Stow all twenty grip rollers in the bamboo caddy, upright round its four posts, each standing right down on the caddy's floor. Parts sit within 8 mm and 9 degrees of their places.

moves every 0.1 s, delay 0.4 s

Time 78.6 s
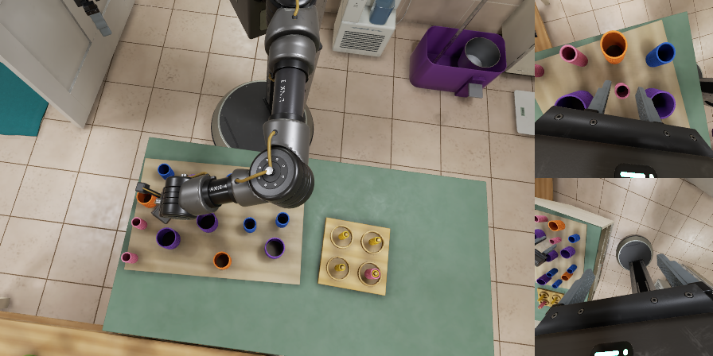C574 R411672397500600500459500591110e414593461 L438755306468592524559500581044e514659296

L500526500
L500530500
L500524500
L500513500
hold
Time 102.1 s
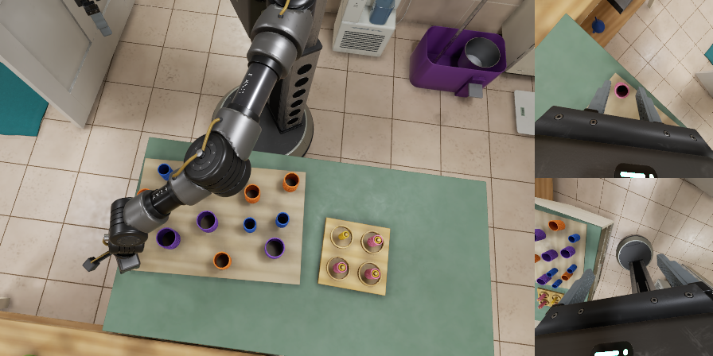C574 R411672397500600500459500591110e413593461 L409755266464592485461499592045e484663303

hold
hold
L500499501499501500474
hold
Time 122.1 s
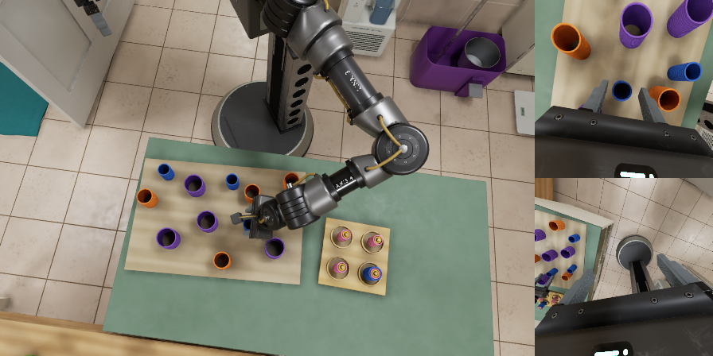C574 R411672397500600500459500591110e413593461 L495755291461592503508500600054e573667314

L500523500e484491489
L501514500
hold
hold
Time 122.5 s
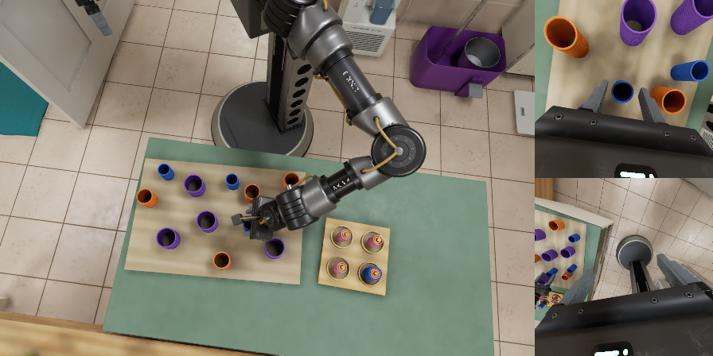C574 R412672397500600500459500591110e413593461 L496761291461592503508500600054e571665312

L500499501500500500474
hold
hold
hold
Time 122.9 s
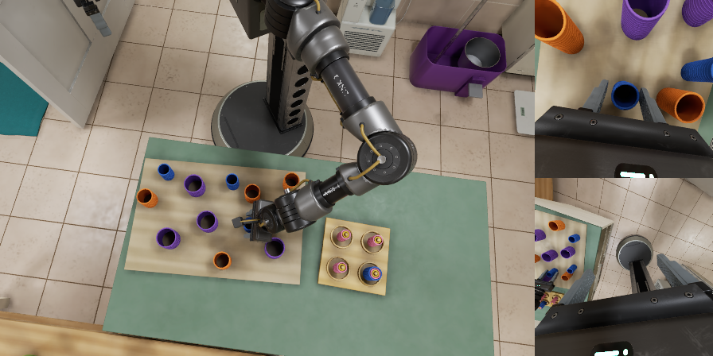C574 R411672397500600500459500591110e413593461 L496767291461592503508500600054e566662308

hold
hold
L500490501
L500479500e511495506
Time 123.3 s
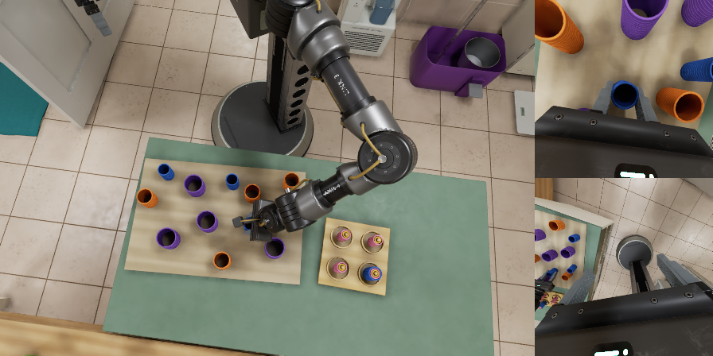C574 R411672397500600500459500591110e414593461 L496767291461592503508500600037e566662309

L500469500
L501465501500499500500
L506462500500495500500
L513464498501491500500
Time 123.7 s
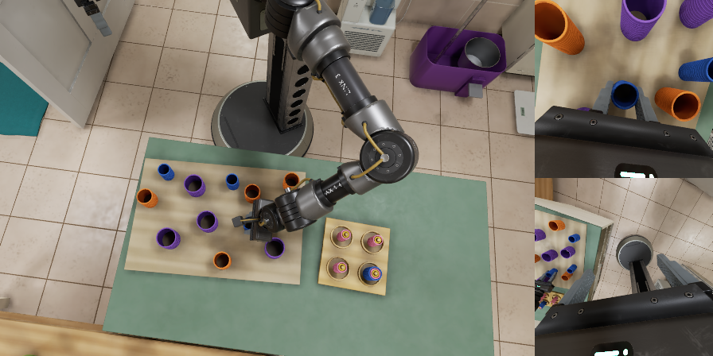C574 R411672397500600500459500591110e414593461 L495764291461592503508500600036e567662309

L524472496501486500500e527502522
L534482495500483500500e530504526
L540491494500481500500e531504529
L543497494500481499500e528503529
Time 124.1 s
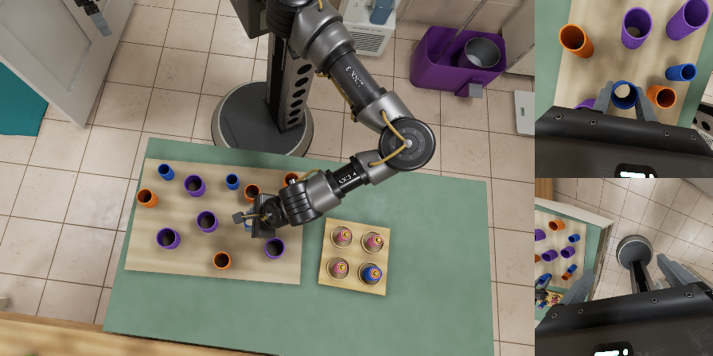C574 R411672397500600500459500591110e414593461 L497750291461592501503500600036e574661313

L543499494500481500500e526503530
L543500494500481500500
L543501495500481500500
L543500494500481499500
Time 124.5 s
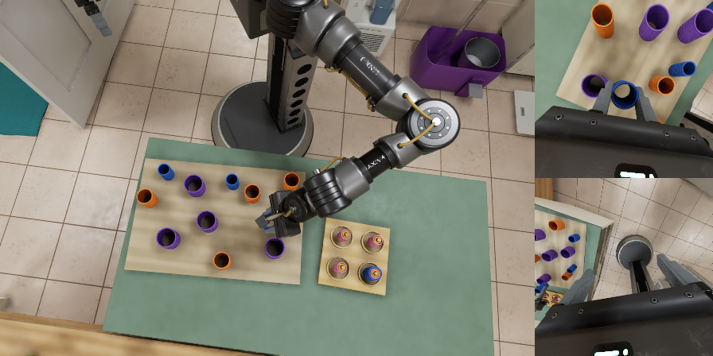C574 R411672397500600500459500591110e413593461 L511743288462592492479500598036e586662324

L543500494500481499500e516502525
L544501494500481500500
L544501495500481500500
L544500495500482500500
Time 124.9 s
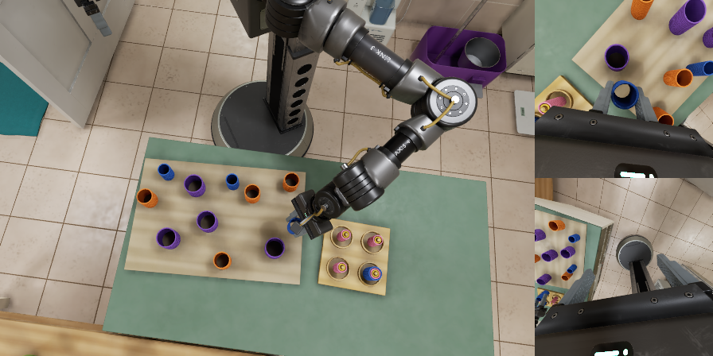C574 R411672397500600500459500591110e413593461 L529743286465592482453500588036e596662336

L544500494499481500500e511501523
L544500494499481500500e509502520
L544500495500481499500e508502519
L544500495500481499500
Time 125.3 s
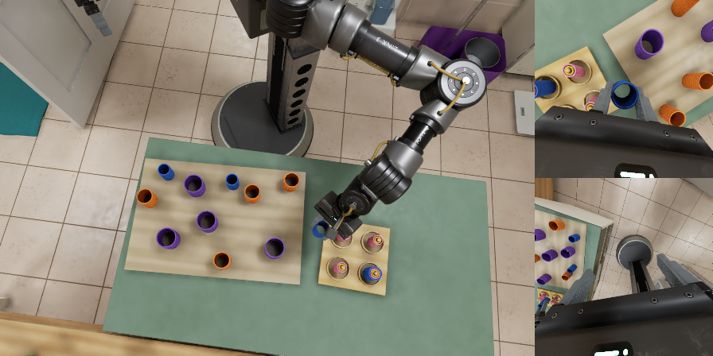C574 R412672397500600500459500591110e413593461 L547743283472592474431499573036e603662346

L545501495500481500500
L544501495500481500500
L541500496500481499500
L535500496500481499500e502503507
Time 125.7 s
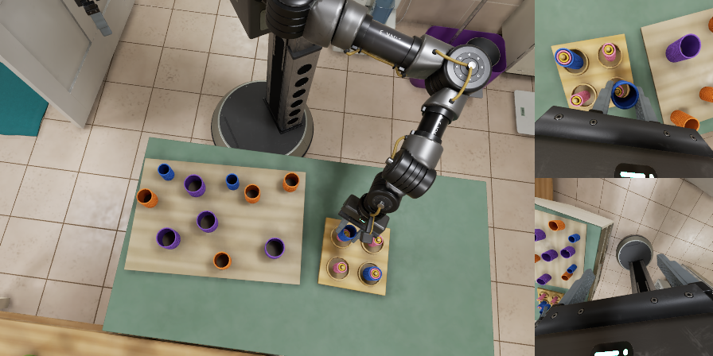C574 R411672397500600500459500591110e414593461 L565744281480592467414500552036e607662355

L527500497500484500500
L518500498500488500500
L510500499500493499500
hold
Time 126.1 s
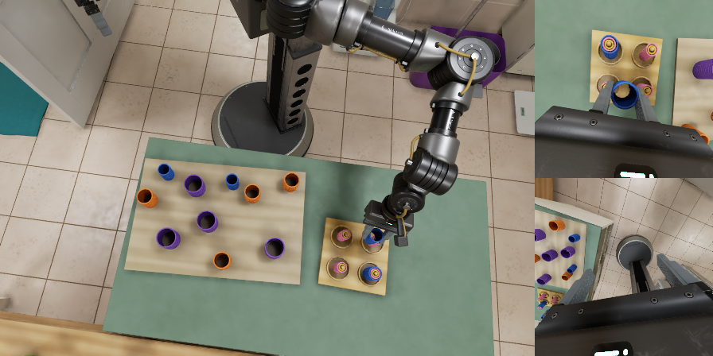C574 R412672397500600500459500591110e414593461 L583744278490592463404500527036e609662360

hold
hold
hold
L499508501
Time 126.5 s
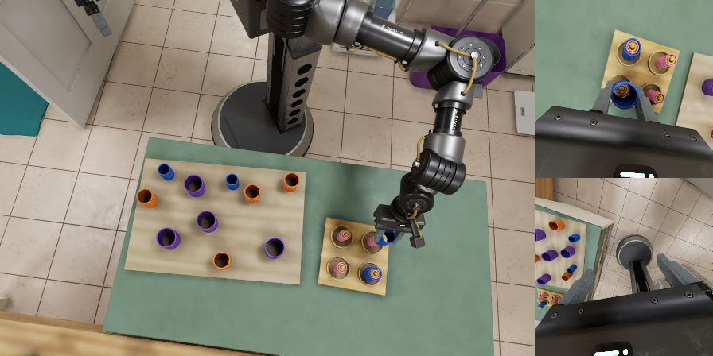C574 R411672397500600500459500591110e413593461 L590744277496592462401500512036e609663361

L498516502
L499518501
L500516501
L500517500
L500520500
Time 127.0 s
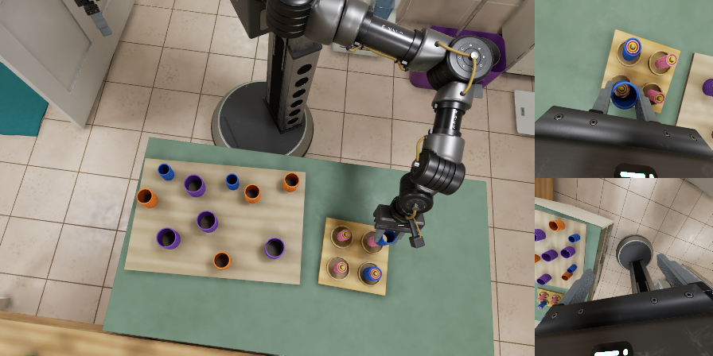C574 R411672397500600500459500591110e413593461 L590745278496592462401500512036e609664361

L500526500e497520501
L500529500
L500524500
L500516500
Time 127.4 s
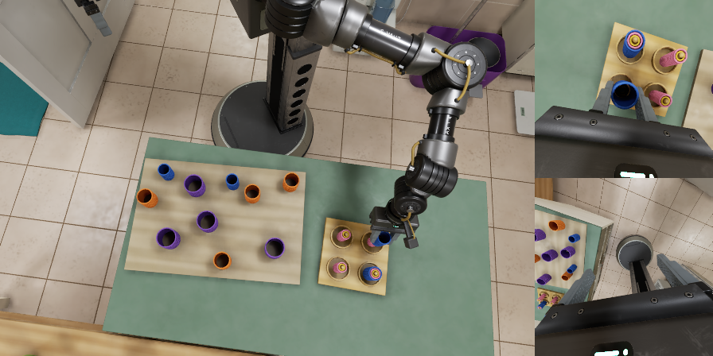C574 R411672397500600500459500591110e413593461 L589752278496592462401500512036e608668360

L500508501
hold
hold
hold
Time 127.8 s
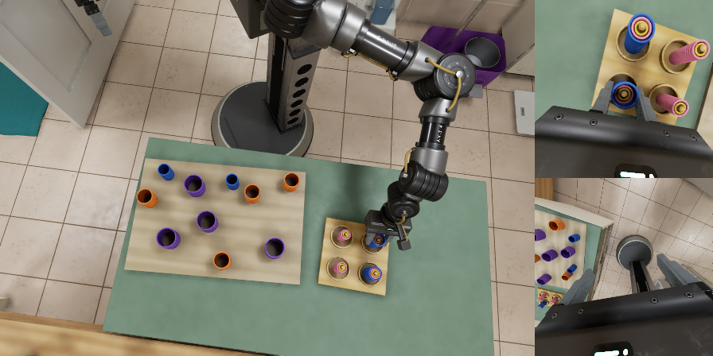C574 R411672397500600500459500591110e413593461 L589763278496592462401500512036e607675360

hold
L500500500500500500514
L500500500500500500512
hold
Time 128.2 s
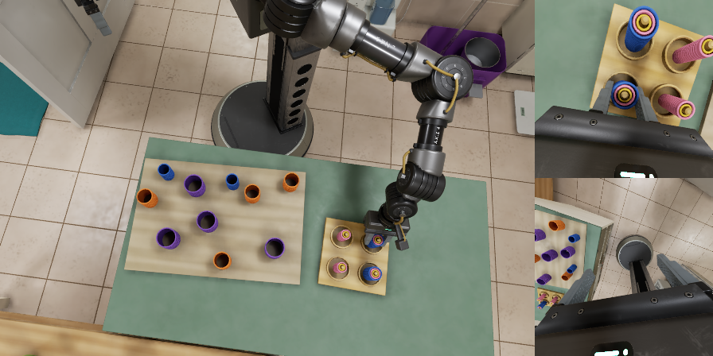C574 R411672397500600500459500591110e413593461 L589765278496592462401500512036e606677360

hold
hold
hold
hold
hold
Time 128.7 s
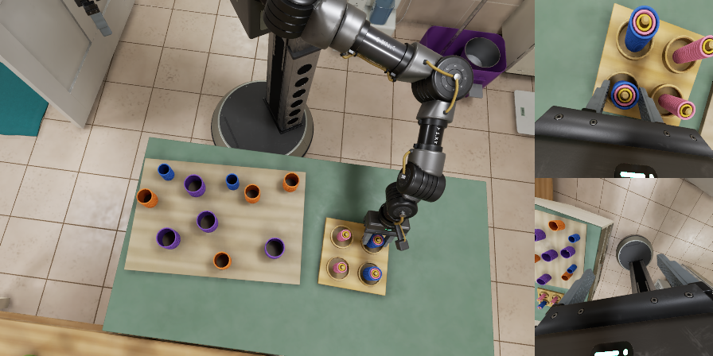C574 R411672397500600500459500591110e413593461 L589765278496592462401500512048e606677360

L500492500
L500484500
L500476500
L499472501e504484503
L495470503e504484504
L490471504500501500505
L481479507500505500500
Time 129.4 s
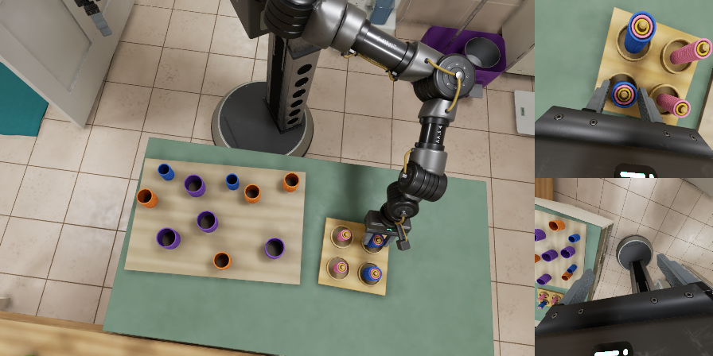C574 R411672397500600500459500591110e413593461 L589762278496592462401500512048e607674360

L473487510500509500500
L468494512500514500500
L467498513500518500500
L467500514500520501500e499502499
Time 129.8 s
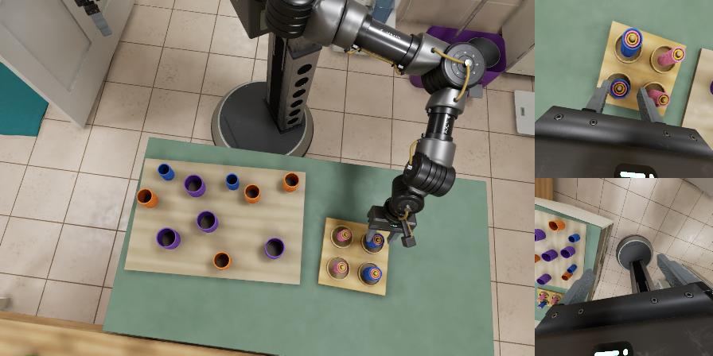C574 R411672397500600500459500591110e413593461 L588750279496592462401500512048e609668361

L467501514500520501500e499504499
L467501513500519501500
L466501514500519500500
L466500514501520500500
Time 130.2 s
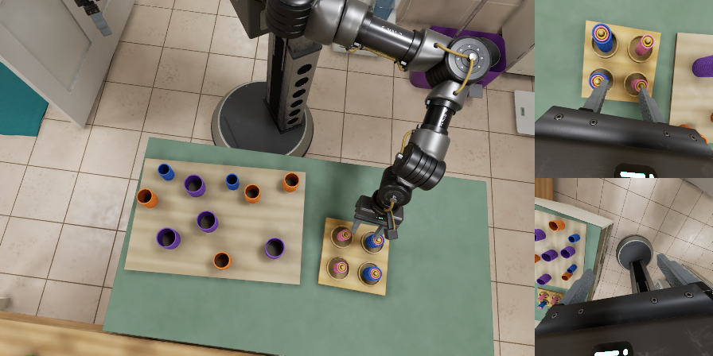C574 R411672397500600500459500591110e413593461 L576747283489592463405501530053e609665362

L467500514501520500500
L467500513500519501500e496502490
L467501514500519501500e495505489
L467501514500519500500
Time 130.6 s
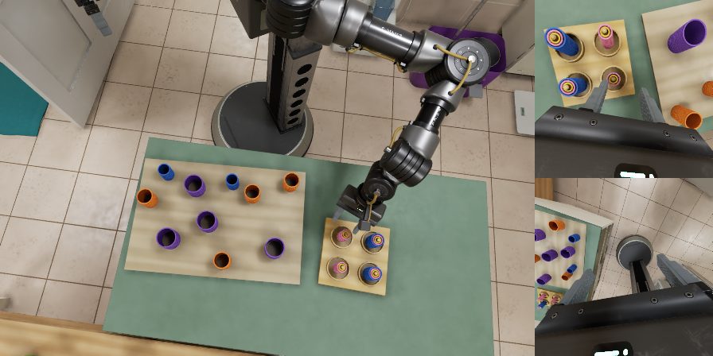C574 R412672397500600500459500591110e414593461 L562747289479592467417500555053e609665361

L468501515500520500500
L467500515500520500500
L468500514500519500500
L468500514500519500500
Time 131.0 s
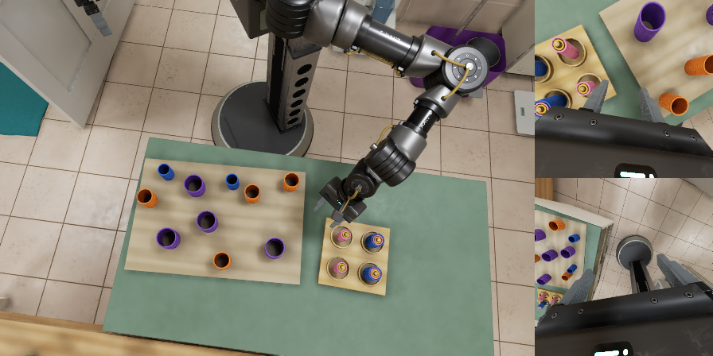C574 R411672397500600500459500591110e413593461 L548748295470592475435500576053e607665356

L468500515501519501500e489501479
L468500514501519501500e487502477
L468501514500520500500e485502475
L468501515500520500500e483501474
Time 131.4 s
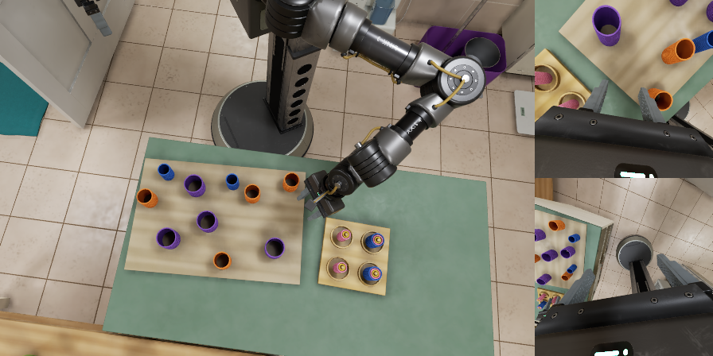C574 R411672397500600500459500591110e413593461 L535748301465592484459501591053e604665349

L468500515500520500500e481500473
L468500515500519500500e479499472
L469501515500519500500e476499471
L469501515500519500500e476499472
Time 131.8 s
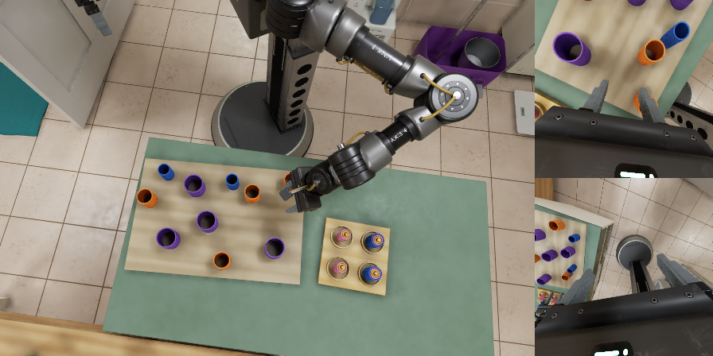C574 R411672397500600500459500591110e414593461 L522748306462592494485500599053e599665340

L469501514500519500500
L469503514501519501500
L469505514501519501500
L471508514500520500500
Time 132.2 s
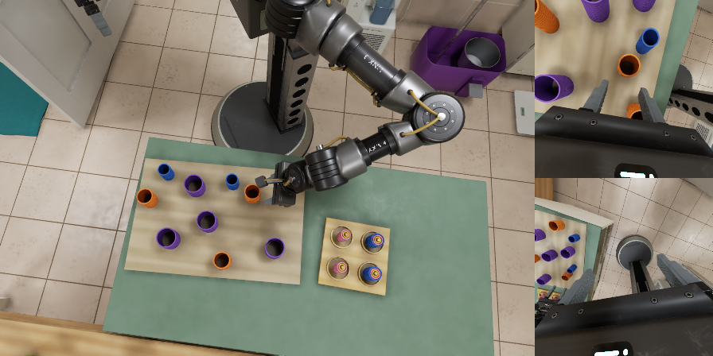C574 R411672397500600500459500591110e413593461 L509749313462592505513500599053e590665328

L471509514500520500500
L474509512500519500500
L478509511500518500500
L484507509500516500500
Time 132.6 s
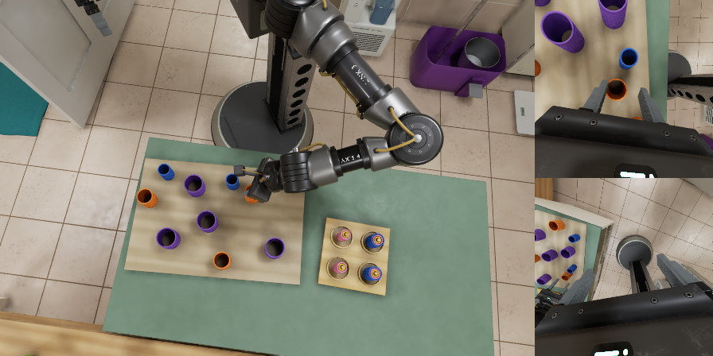C574 R411672397500600500459500591110e414593461 L496750319464592516540500592053e577663316

L489505506500513500500
L495502503500507501500
L499501502
L501500501500500500500
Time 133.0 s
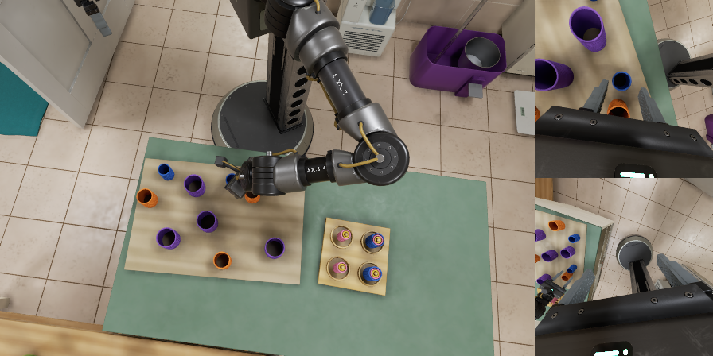C574 R411672397500600500459500591110e414593461 L485754324470592525563499577053e561661305

hold
hold
L499513499
L499526499
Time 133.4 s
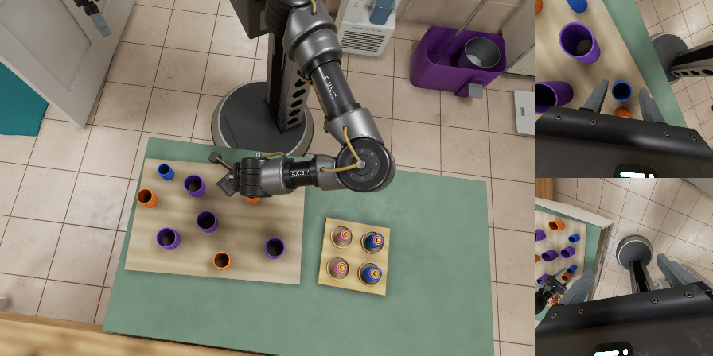C574 R411672397500600500459500591110e414593461 L482755326473592528572500569053e555660303

L499529500
L500523500
L500513500
hold
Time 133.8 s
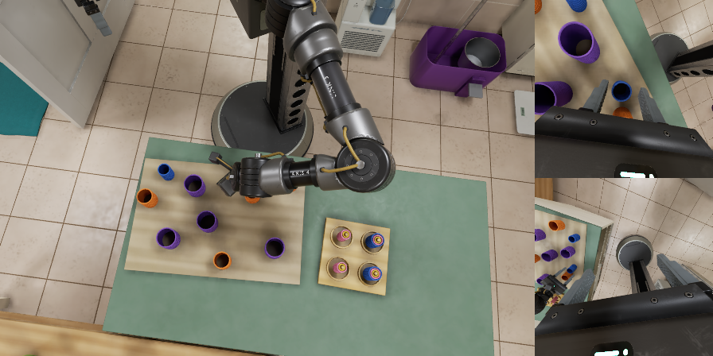C574 R411672397500600500459500591110e414593461 L482757326473592528572500569053e553660302

hold
L500499501500500500474
L500500500
hold
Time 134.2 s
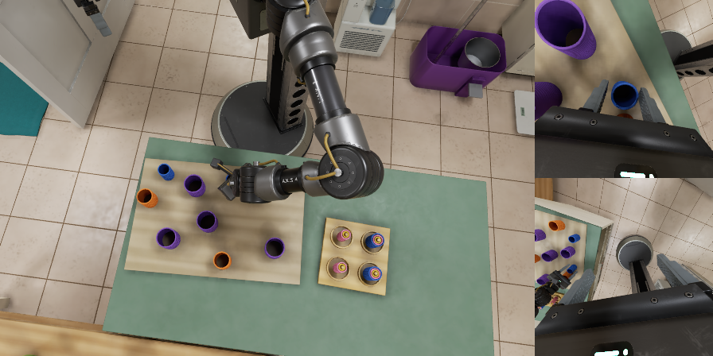C574 R411672397500600500459500591110e413593461 L482767325473592529572499569053e547661300

hold
hold
hold
L500492500
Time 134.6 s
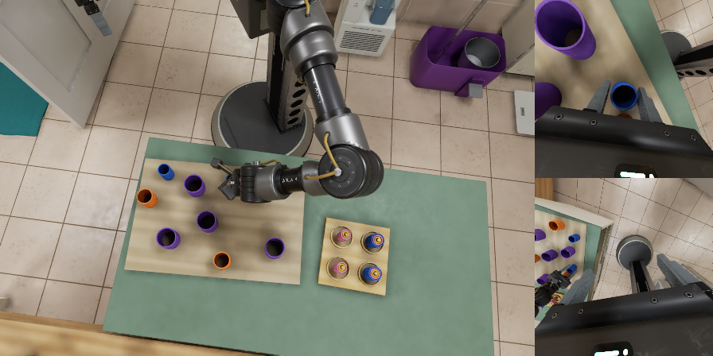C574 R411672397500600500459500591110e414593461 L482767326473592529572500569039e547661300

L500482500
L500473501
L501469501
L501465499500496500500
L504465496500491500500
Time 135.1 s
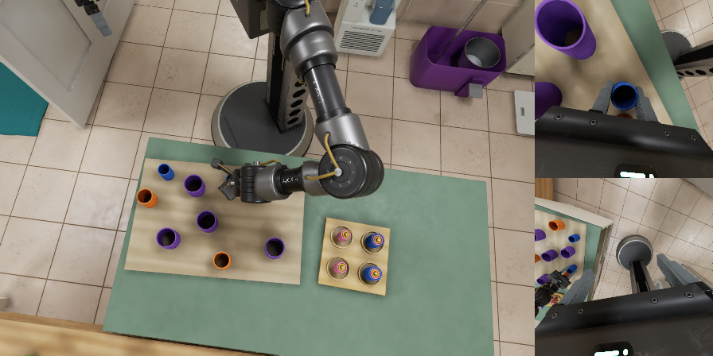C574 R411672397500600500459500591110e414593461 L482766325473592528572499569037e548661300

L511470490500485500500e531497514
L518477484500482500500
L524486479500480500500
L527493477500480500500
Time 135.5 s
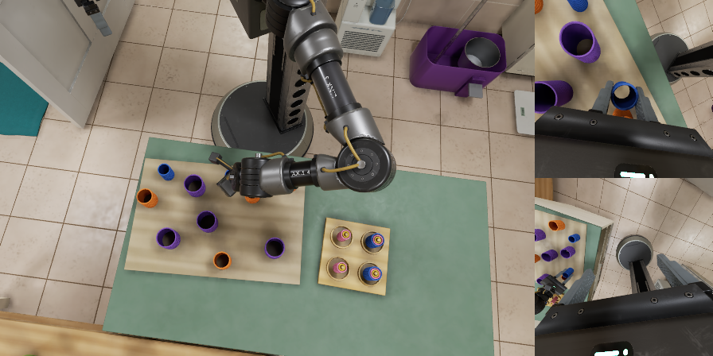C574 R411672397500600500459500591110e414593461 L482754325472592528571500571037e556660303

L528497476500480499500
L529499476500481499500
L528500476500481500500e526503522
L529501476500480500500e525504523
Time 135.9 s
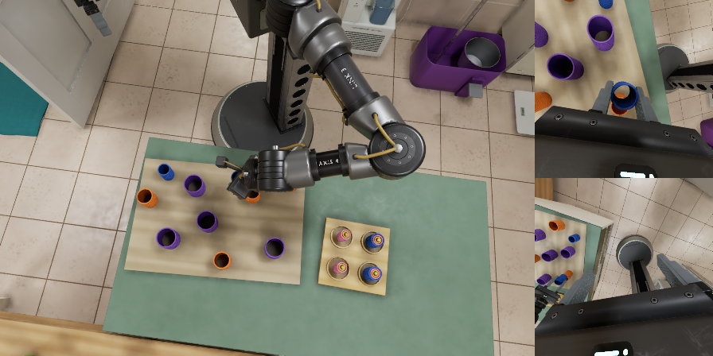C574 R411672397500600500459500591110e413593461 L489744319466592520552500586037e570659311

L529501475500480500500e522504522
L529500475500480500500
L529501475499480500500
L529501476499481499500
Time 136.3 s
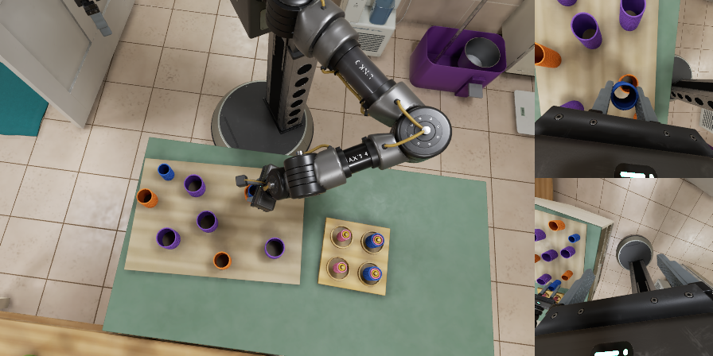C574 R411672397500600500459500591110e413593461 L501743309462592511526499597037e582660320

L530500476500480499500e513503516
L530500475500480500500
L530500475500480500500
L530500476500481500500
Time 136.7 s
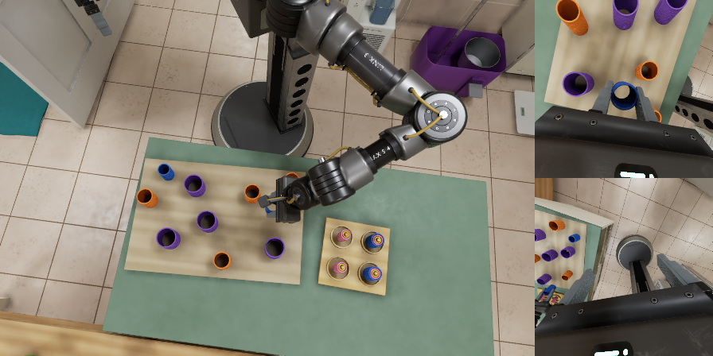C574 R412672397500600500459500591110e413593461 L513743298461592500497499600037e590661328

L530500476499480500500
L530500476499480499500e506504509
L531500476500480499500
L530500476500480500500
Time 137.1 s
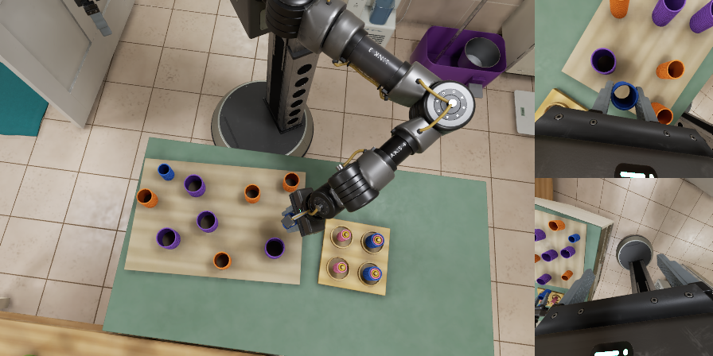C574 R411672397500600500459500591110e413593461 L525743288463592489470499595037e595661334

L530500476499481500500
L531501476499481499500e501503502
L531501476500480499500e500504501
L530500477500480500500e499504499
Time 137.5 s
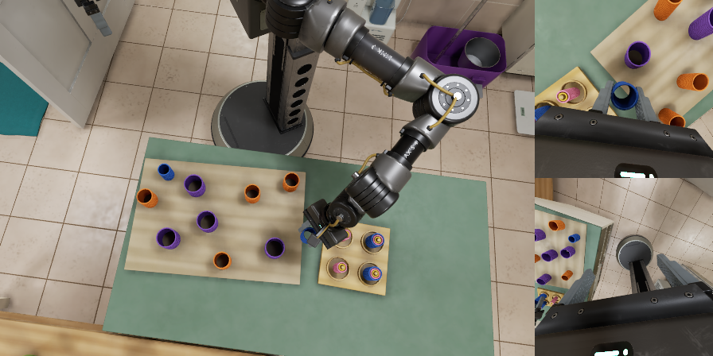C574 R411672397500600500459500591110e413593461 L538743278468592479444499583037e598662338

L528500478500480500500
L525500481500481499500
L519500486500484499500
L513500491499487500500
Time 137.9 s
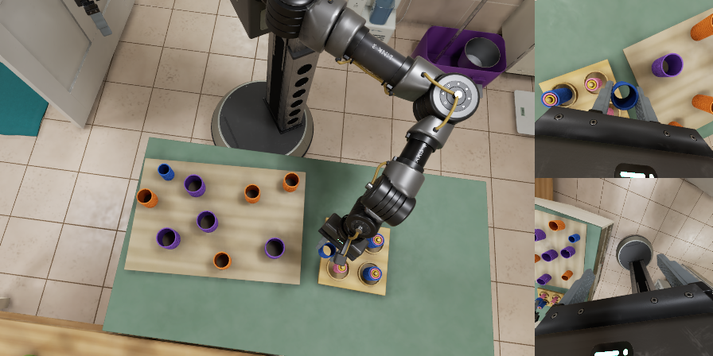C574 R411672397500600500459500591110e413593461 L550744268475592471423500564037e598663339

L506499495499493500500
L502499499
hold
L500500501
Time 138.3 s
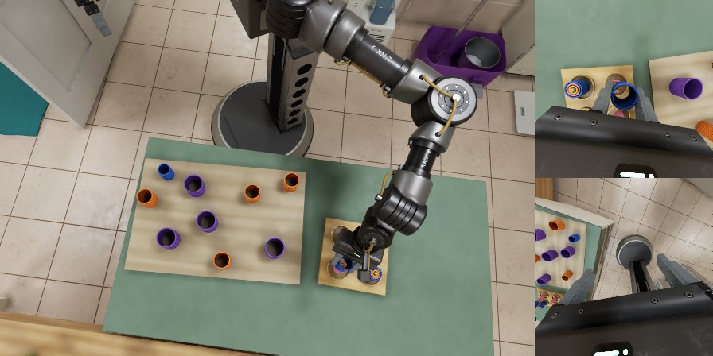C574 R411672397500600500459500591110e413593461 L560744260484592465409500541037e597663337

L500500500
L500505500
L499513500
L499517500500499500500e497510497
L500516500e498510499
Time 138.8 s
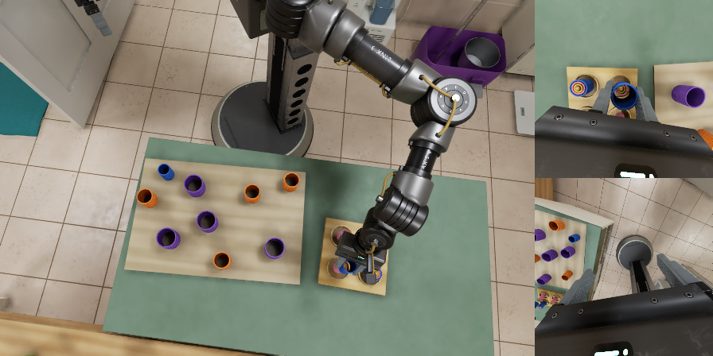C574 R411672397500600500459500591110e413593461 L562744258486592464407500536037e597664337

L500516500500500500500e498509499
L500518501e498508499
L500522501e497513499
L501528500
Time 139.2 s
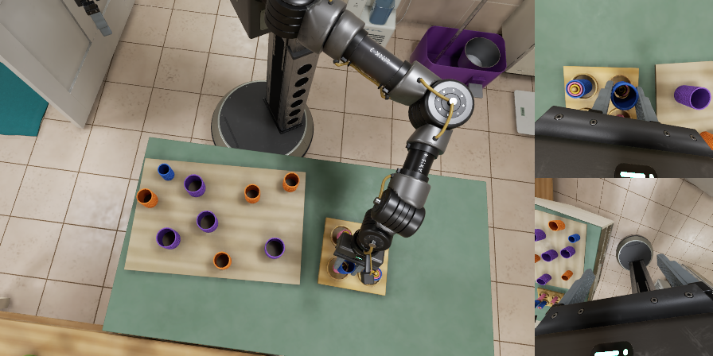C574 R411672397500600500459500591110e413593461 L562748258486592464406500535037e596666336

L500527500
L500521500
L500511500
L500504501
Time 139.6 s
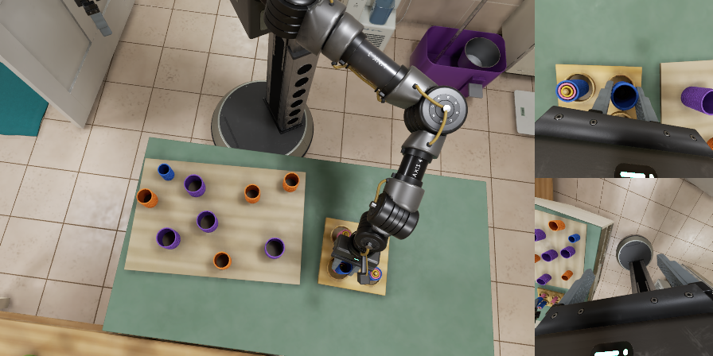C574 R411672397500600500459500591110e413593461 L562756258486592464406500535037e595670336

hold
hold
hold
L500501500500500500514
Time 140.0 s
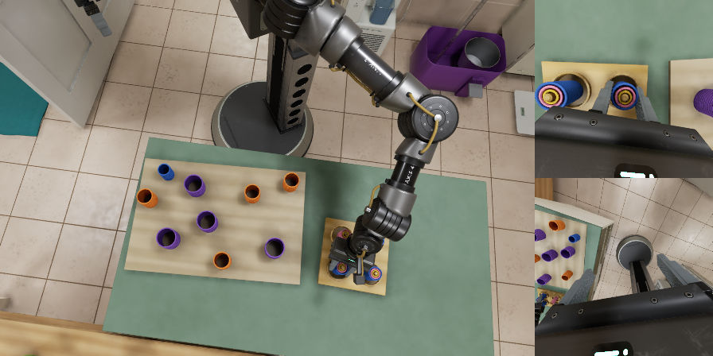C574 R411672397500600500459500591110e413593461 L562765258486592464406500535037e594674335

L500501500500500500512
hold
hold
hold
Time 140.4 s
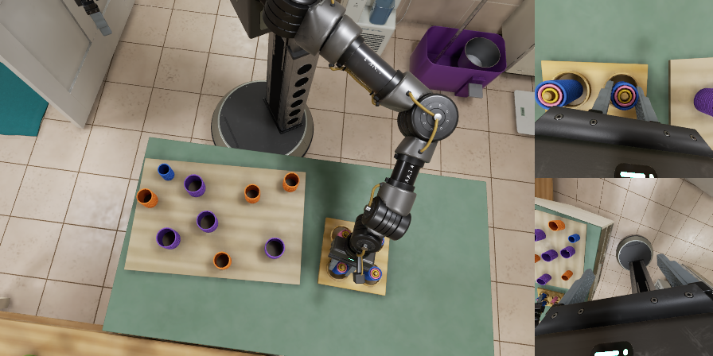C574 R411672397500600500459500591110e413593461 L562765258486592463406500535037e594674335

hold
L500499500
hold
hold
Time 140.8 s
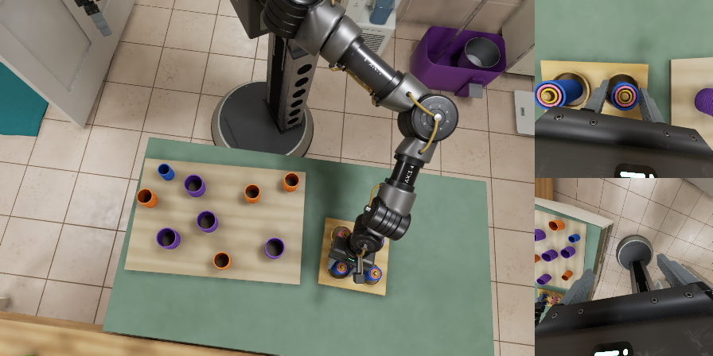C574 R411672397500600500459500591110e413593461 L562765258486592464406500535051e594674335

hold
hold
hold
L500489501
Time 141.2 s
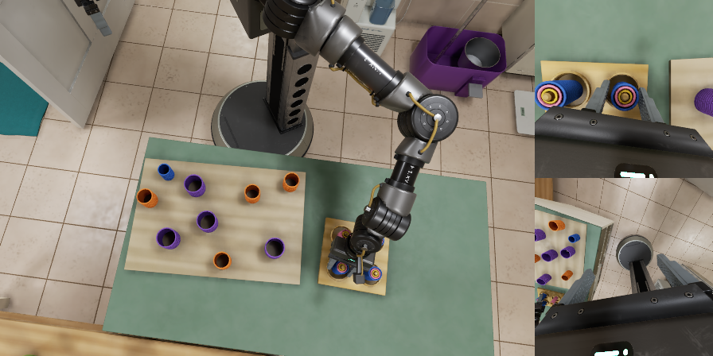C574 R411672397500600500459500591110e414593461 L562765258486592464406500535049e594674335

L500478501
L499468501e505484502
L496464502500501500505e505485503
L486468508500505500500e504486502
L474476514501509500500e503489502
L464486519501514500500e501493500
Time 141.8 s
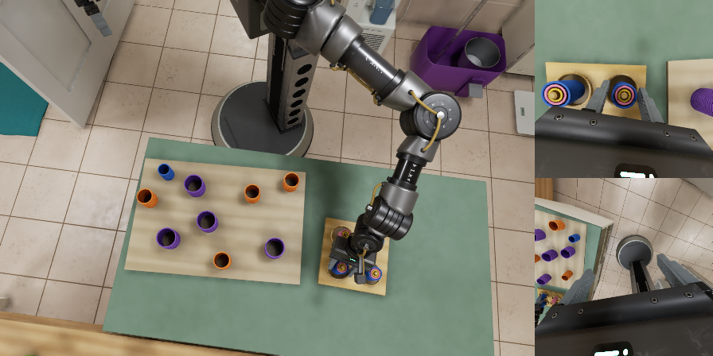C574 R411672397500600500459500591110e414593461 L562761258486592463406500535049e595672335

L459495520500518500500e499497498
L457500522500520500500e497500496
L458501522500520500500e495500493
L458501523501520501500e494498491
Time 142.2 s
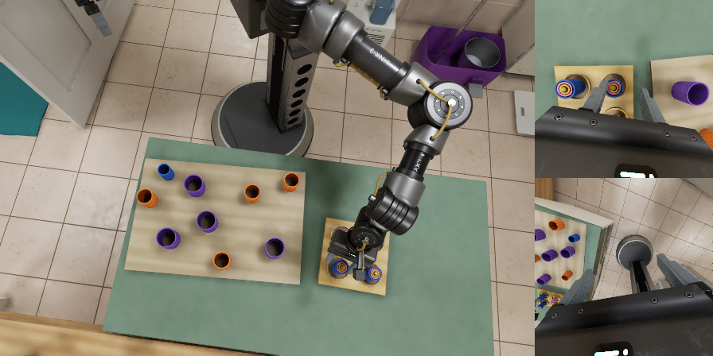C574 R412672397500600500459500591110e414593461 L557748261484592465409500541054e597666337

L459501523501520501500e492499489
L458500523500520500500e491499488
L458500523500520500500e489499486
L458500523500520500500e487499484
